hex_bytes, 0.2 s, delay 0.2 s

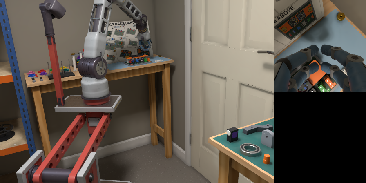R 50 325 1990, 15 88 46, 96 -3 -27, 3, tips 18 -10 146, 18 9 146, -18 8 146, -18 -10 146. Base. Camera 1272, -2 32 95, 100 6 0

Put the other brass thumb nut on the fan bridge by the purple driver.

8CD8AB86F83B77A673DB6800800800800800800800800800800800800800800800
